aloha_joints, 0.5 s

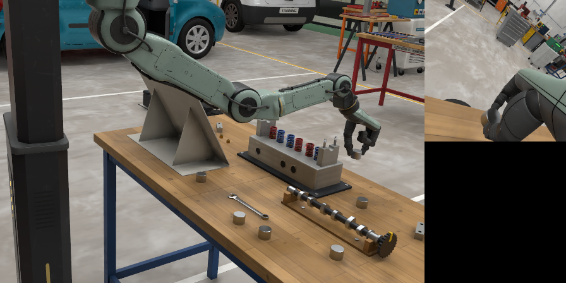R joints -1 54 48 -7 -65 11, 898 10 967, 1 0 -100, 99 -17 1, 15, tips 20 31 148, 21 77 150, 8 53 77, -13 50 69. Torso joints 656. Base. Camera -233 -1195 1549, 41 84 -35, 91 -42 7
[-0.017, 0.936, 0.845, -0.124, -1.136, 0.198, 0.13, 0.020, 0.031, 0.148, 0.021, 0.077, 0.150, 0.008, 0.053, 0.077, -0.013, 0.050, 0.069, 0.656, 0.000, 0.000, 0.000]

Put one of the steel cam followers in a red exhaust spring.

[-0.046, 0.819, 1.307, -0.031, -1.479, 0.045, 0.00, 0.022, 0.050, 0.143, 0.024, 0.057, 0.144, 0.008, 0.054, 0.076, -0.014, 0.051, 0.068, 0.656, 0.000, 0.000, 0.000]
